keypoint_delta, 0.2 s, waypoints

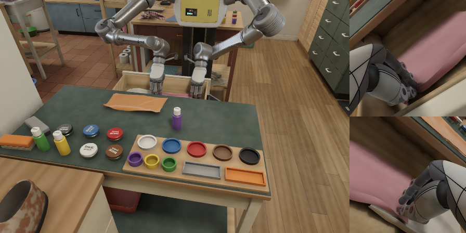R -80 656 1025, 1 100 2, -24 2 -97, 2, tips 17 41 134, 24 57 136, 7 61 135, -11 61 131. L 108 669 1015, 0 100 0, 19 0 98, 0, tips 17 -42 135, 25 -57 136, 6 -57 135, -11 -57 131. Base. Camera 1376, 0 63 78, 100 0 0

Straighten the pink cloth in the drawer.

R500508499504500518495501483t498490500i500512500m500510500r500510500 L500499494500500504498500495t500501499i499496499m501497500r500496500 B500500500
